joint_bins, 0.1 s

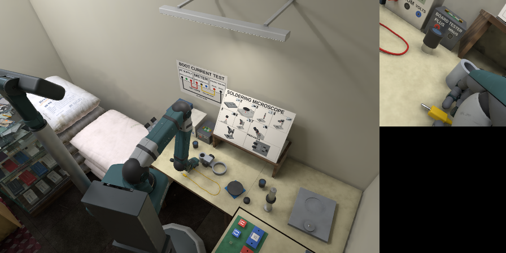R joints 20 70 128 -55 12, 421 -109 822, 6 11 -99, 87 -50 0, 12, tips 17 27 107, 17 66 108, 7 43 74. Torso joints 809. Base. Camera -416 -466 2156, 64 26 -72, 28 -95 -9

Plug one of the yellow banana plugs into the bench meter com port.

128 129 127 128 128 31 128 128 128 128 128 128 128 128 128 128 128 128 128
